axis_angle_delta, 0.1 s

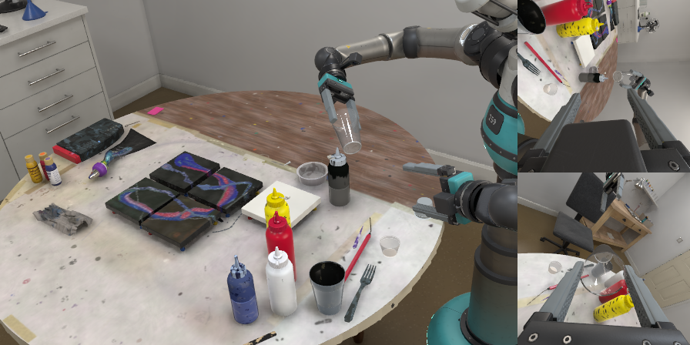R 375 -136 1035, 1 95 -30, 79 18 58, 62. L 306 181 1052, 39 -85 -36, 16 -32 93, 72. Camera 596 1051 1702, 0 -84 -55, -99 8 -11

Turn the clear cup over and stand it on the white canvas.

right position: 1.1 -0.4 -0.1; rotation: -0.93 0.33 -0.15 6.9; gripper: 5.8
left position: -0.4 0.9 0.2; rotation: 0.65 0.22 0.73 3.7
